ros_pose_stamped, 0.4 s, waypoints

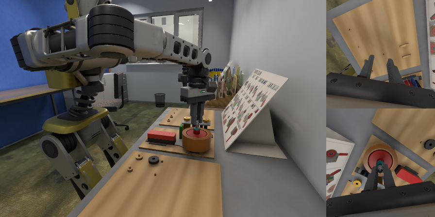R 487 -31 108, 0 0 -100, -70 -71 0, 15. L 404 291 121, 0 1 -100, 85 -53 0, 33. Base. Camera 542 -583 323, -29 91 -30, 95 30 -2
right_pose: {position: {x: 0.4872, y: -0.0305, z: 0.1078}, orientation: {x: 0.926, y: -0.377, z: 0.001, w: 0.000}}
right_gripper: {position: 0.0151}
left_pose: {position: {x: 0.4039, y: 0.2906, z: 0.1211}, orientation: {x: -0.876, y: -0.482, z: 0.000, w: 0.003}}
left_gripper: {position: 0.0332}
base: {forward: 0.0000, left: 0.0000, turn_left: 0.000}

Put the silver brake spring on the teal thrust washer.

right_pose: {position: {x: 0.4875, y: -0.0301, z: 0.1002}, orientation: {x: 0.926, y: -0.377, z: 0.001, w: 0.001}}
right_gripper: {position: 0.0002}
left_pose: {position: {x: 0.4039, y: 0.2905, z: 0.1212}, orientation: {x: -0.876, y: -0.483, z: 0.000, w: 0.003}}
